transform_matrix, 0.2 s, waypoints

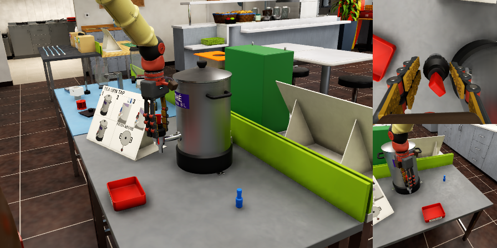R 726 223 170, 1 0 -100, 97 24 1, 54. Base. Camera 125 -663 583, 59 72 -35, 76 -65 -4
matrix: -0.237 0.972 0.011 0.726 0.972 0.237 0.002 0.223 -0.001 0.011 -1.000 0.170; gripper: 0.054
base: 0.000 0.000 0.000

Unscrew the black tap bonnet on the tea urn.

matrix: 0.264 0.964 0.008 0.727 0.964 -0.264 0.004 0.222 0.006 0.007 -1.000 0.170
